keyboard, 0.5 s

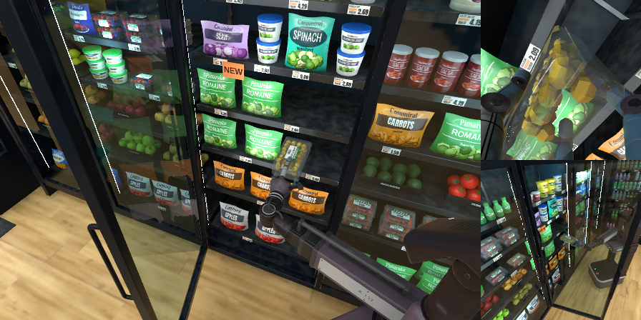R 188 841 962, 38 -9 92, 4 100 8, 68, tips 0 -45 156, 31 26 152, -31 25 152. Camera 999, -1 63 77, 100 1 0

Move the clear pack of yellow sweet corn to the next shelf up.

> r49 x15
